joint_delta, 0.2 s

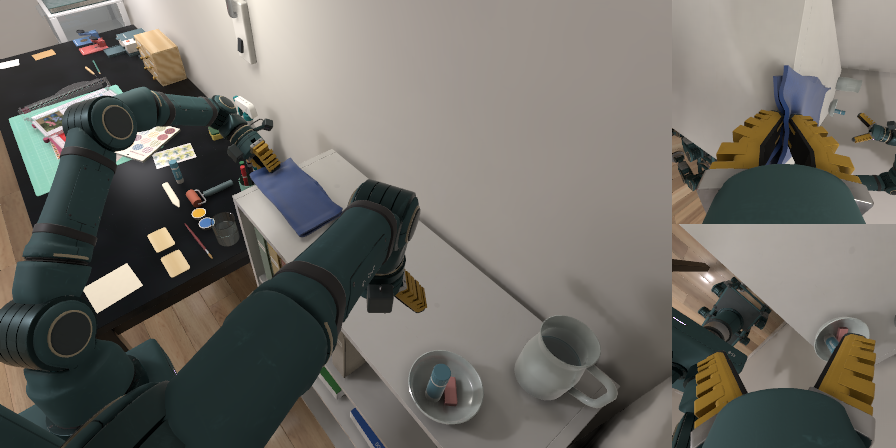R joints -14 16 5 103 -22 70 -25, 485 -122 146, 0 0 -100, 80 -60 0, 87. L joints 39 44 5 68 37 82 -40, 596 398 9, 23 -84 -49, 1 -50 86, 2. Torso joints 149. Camera 250 -358 689, 39 55 -74, 80 -60 -2

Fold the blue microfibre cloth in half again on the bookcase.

R500500500500500500500499 L467452485536469460517501
